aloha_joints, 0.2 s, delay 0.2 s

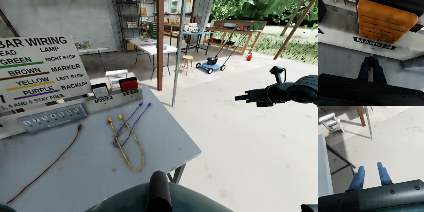R joints 114 84 -114 113 -110 44 29, 527 -391 177, 74 10 -67, 14 -99 0, 34. L joints -36 119 -39 68 46 21 -83, 384 764 63, 56 30 -77, 46 -89 -1, 12. Torso joints 385. Base. Head 0 40. Camera 114 0 473, 77 0 -64, 0 -100 0
[-0.624, 2.082, -0.677, 1.189, 0.795, 0.366, -1.443, 0.11, 1.988, 1.467, -1.997, 1.966, -1.914, 0.772, 0.511, 0.31, 0.385, 0.000, 0.000, 0.000, -0.001, 0.697]

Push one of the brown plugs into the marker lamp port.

[-0.690, 2.082, -0.633, 1.140, 0.786, 0.386, -1.408, 0.00, 1.988, 1.468, -1.997, 1.966, -1.914, 0.772, 0.511, 0.31, 0.385, 0.000, 0.000, 0.000, 0.000, 0.697]
